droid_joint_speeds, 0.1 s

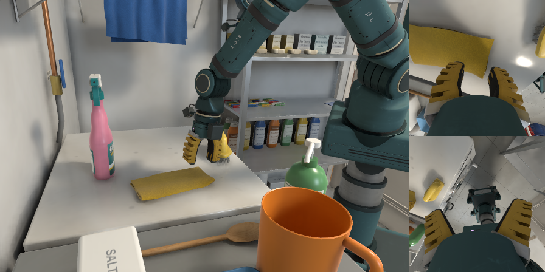R joints -29 34 2 94 -20 64 41, 511 31 294, 0 0 -100, 0 -100 0, 87. L joints 49 33 20 111 -61 34 -19, 453 454 64, 6 11 -99, -57 -81 -12, 45. Torso joints 155. Camera 153 1052 375, 41 -84 -35, -89 -45 4

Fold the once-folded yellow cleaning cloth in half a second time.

[-0.01, -0.02, 0.00, 0.03, 0.00, -0.01, 0.01, 0.00, -0.04, 0.08, -0.09, 0.00, -0.10, -0.09, 0.10, 0.50, 0.000]
